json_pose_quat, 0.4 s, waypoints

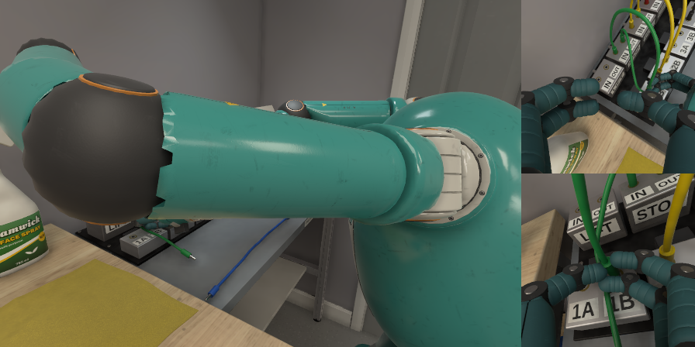R 598 198 909, 89 7 -45, -9 -94 -33, 0, tips 0 -10 130, 12 10 133, -12 -2 127. L 622 272 1095, 50 -51 -70, -85 -46 -27, 16, tips 0 17 130, 12 -16 131, -12 -16 131. Base. Camera 62 621 1262, 44 -83 -33, -88 -48 3
{"right": {"position": [0.598, 0.198, 0.909], "rotation": [0.119, -0.843, 0.128, -0.509], "gripper": 0.000, "thumb": [0.000, -0.010, 0.130], "index": [0.012, 0.010, 0.133], "middle": [-0.012, -0.002, 0.127]}, "left": {"position": [0.622, 0.272, 1.095], "rotation": [0.081, 0.765, -0.515, 0.379], "gripper": 0.016, "thumb": [0.000, 0.017, 0.130], "index": [0.012, -0.016, 0.131], "middle": [-0.012, -0.016, 0.131]}, "base": [0.000, 0.000, 0.000]}

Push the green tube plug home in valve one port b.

{"right": {"position": [0.598, 0.197, 0.906], "rotation": [0.113, -0.845, 0.123, -0.507], "gripper": 0.008, "thumb": [0.000, -0.016, 0.129], "index": [0.012, 0.014, 0.130], "middle": [-0.012, 0.014, 0.130]}, "left": {"gripper": 0.017, "thumb": [0.000, 0.018, 0.129], "index": [0.012, -0.016, 0.130]}}
